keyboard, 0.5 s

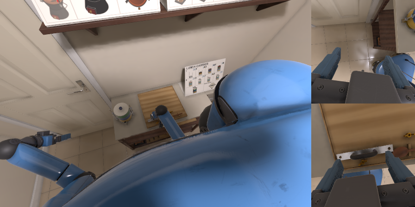R 16 820 357, -9 96 28, 95 0 30, 94. L -575 657 151, -1 90 43, 100 0 2, 94. Base. Camera 935, 0 87 50, 100 0 0

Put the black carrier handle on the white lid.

R> d1 f36 w8
